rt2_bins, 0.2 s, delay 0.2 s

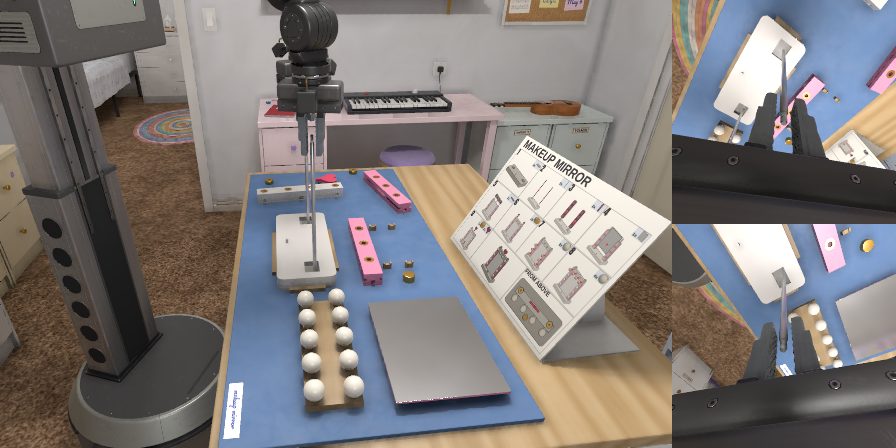R 612 -135 1103, 0 0 -100, 99 15 0, 17. L 530 59 1107, 1 0 -100, 69 72 0, 17. Base. Camera 879 -897 1386, -24 84 -48, 96 28 0

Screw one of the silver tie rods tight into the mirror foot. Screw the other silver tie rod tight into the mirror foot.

0 128 128 129 128 129 153 255 128 128 128 127 129 154 255 128 128 128
